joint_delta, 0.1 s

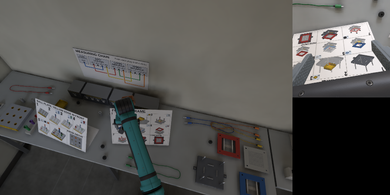R joints -19 -2 78 0 104 19, 578 178 340, 0 0 -100, 0 100 0, 110. Base. Camera 144 99 1268, 57 -3 -82, -4 -100 1

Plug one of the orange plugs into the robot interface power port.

B503455500
